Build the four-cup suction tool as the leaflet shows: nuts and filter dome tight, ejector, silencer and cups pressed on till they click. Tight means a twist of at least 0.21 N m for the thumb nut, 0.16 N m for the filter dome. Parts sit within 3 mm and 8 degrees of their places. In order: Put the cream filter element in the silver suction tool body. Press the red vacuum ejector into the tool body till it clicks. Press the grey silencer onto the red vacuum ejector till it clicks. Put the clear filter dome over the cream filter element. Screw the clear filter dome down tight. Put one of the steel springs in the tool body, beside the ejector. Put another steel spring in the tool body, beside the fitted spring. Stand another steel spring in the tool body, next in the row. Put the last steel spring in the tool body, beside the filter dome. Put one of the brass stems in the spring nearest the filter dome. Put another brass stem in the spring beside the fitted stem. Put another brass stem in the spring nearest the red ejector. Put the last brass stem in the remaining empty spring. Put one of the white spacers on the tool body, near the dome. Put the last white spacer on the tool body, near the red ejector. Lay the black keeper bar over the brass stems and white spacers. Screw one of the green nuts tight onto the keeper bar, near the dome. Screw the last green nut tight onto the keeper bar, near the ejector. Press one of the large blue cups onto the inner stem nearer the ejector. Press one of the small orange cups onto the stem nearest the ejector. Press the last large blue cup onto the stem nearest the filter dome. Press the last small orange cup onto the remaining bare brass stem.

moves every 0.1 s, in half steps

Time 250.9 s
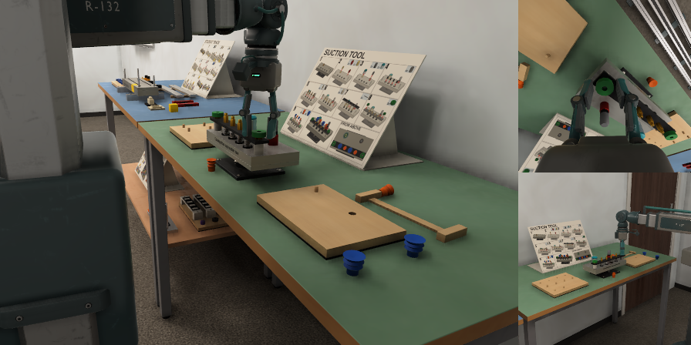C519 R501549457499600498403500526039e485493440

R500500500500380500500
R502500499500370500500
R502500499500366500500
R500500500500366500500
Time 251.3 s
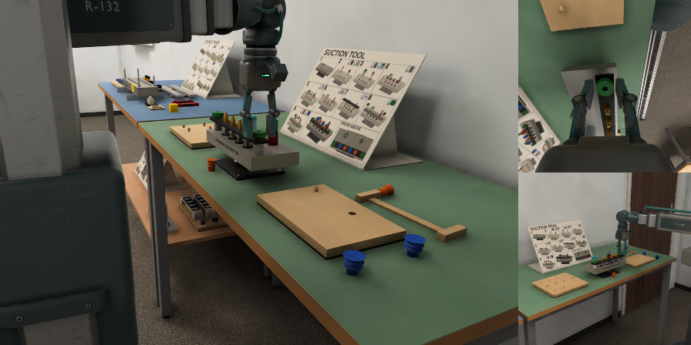C519 R501549457501600498413500450037e484493440

R500500500500366500500
R500500500500366500500
R500500500500366500500
R500500500500366500500
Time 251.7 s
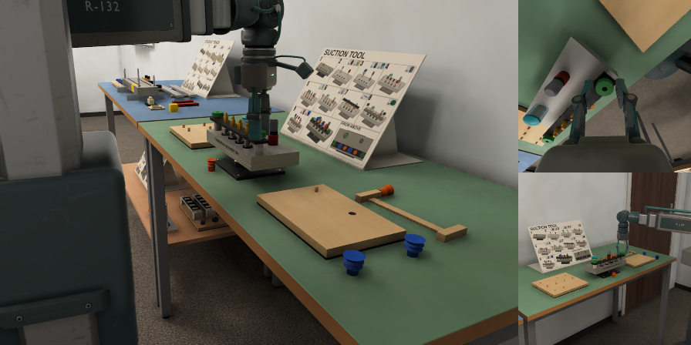C519 R501549457502600499476500403037e483493439

R500500500500366500500
R500500500500366500500
R500500500500368500500
R500500500500368500500
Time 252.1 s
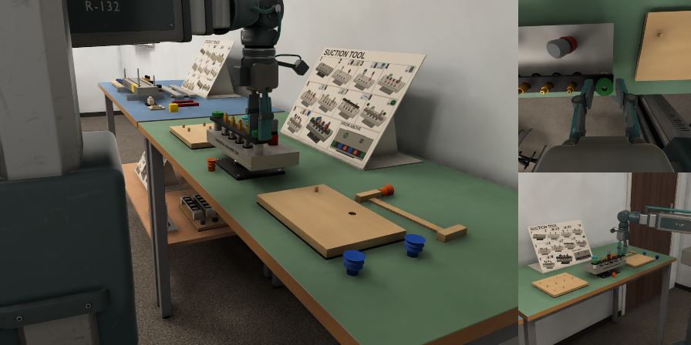C519 R501549457502600501554500416037e483493438

R500500500500366500500
R500500500500366500500
R500500500500366500500
R500500500500366500500
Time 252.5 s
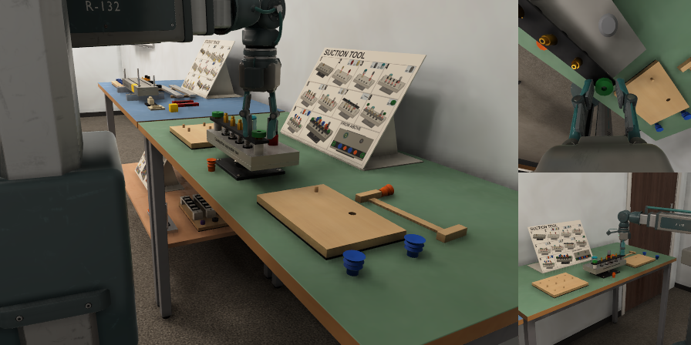C519 R501549457501600502598500481037e484493437

R500500500500366500500
R500500500500366500500
R498500501500366500500
R498500501500366500500
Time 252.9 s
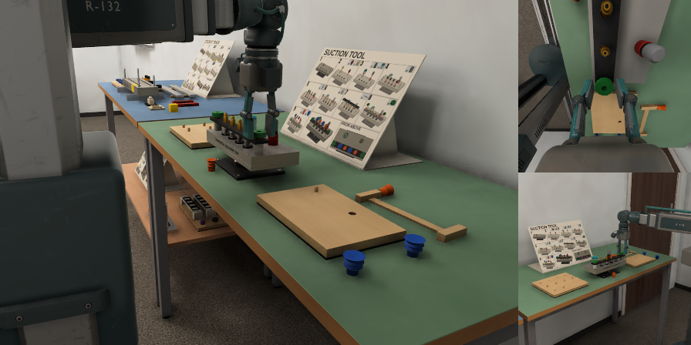C519 R501549457499600502581500559037e485493438

R500500500500366500500
R500500500500366500500
R500500500500366500500
R500500500500366500480
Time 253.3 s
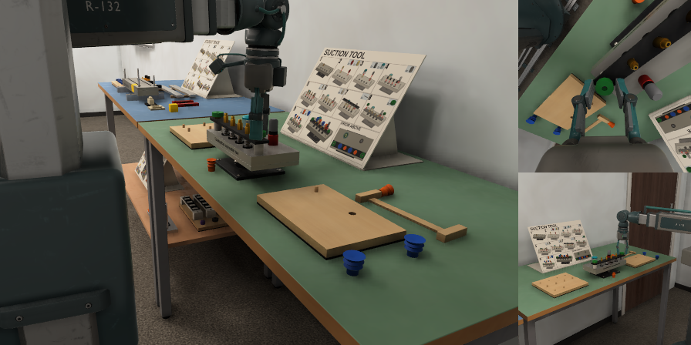C519 R501549458498600501513500599037e485493438

R500500500500366500500
R500500500500382500500
R500500500500458500500
R500500500500544500500
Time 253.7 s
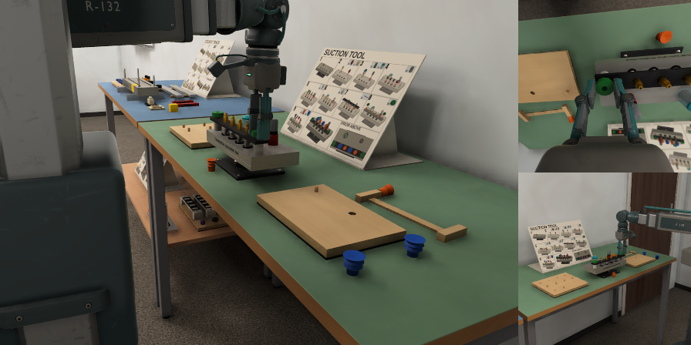C519 R501549458498600499462500593029e485493439

R500500500500604500500
R500500500500628500500
R500500500500634500500
R500500500500634500500
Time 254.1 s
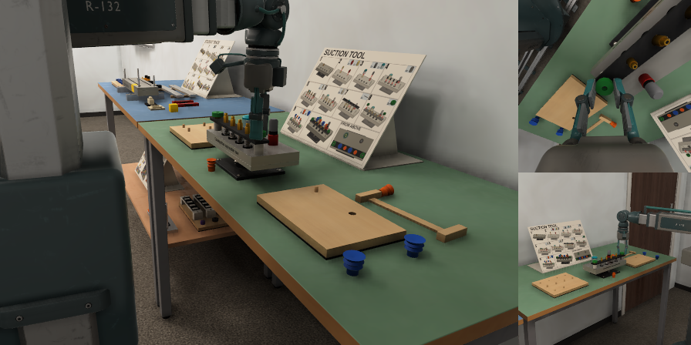C519 R501549457498600501536500593029e485493438

R500500500500634500500
R500500500500634500500
R500500500500636500500
R500500500500636500500
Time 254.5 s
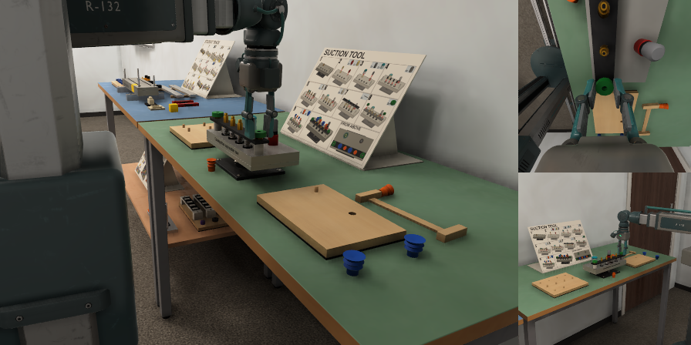C519 R501549457499600502593500538029e485493438

R500500500500634500500
R500500500500634500500
R500500500500634500500
R500500500500636500500
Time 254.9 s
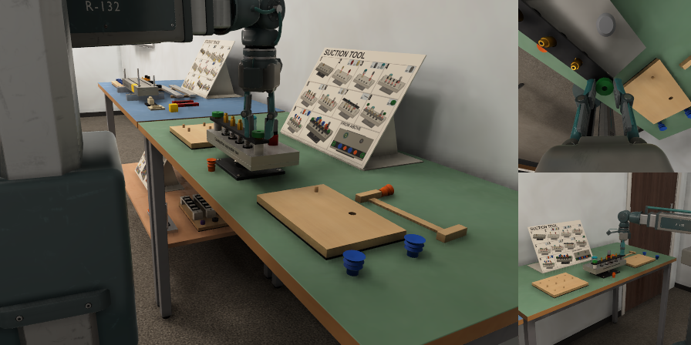C519 R501549457501600502591500459029e484493437

R502500499500636500500
R502500499500636500500
R502500499500634500500
R502500499500634500500
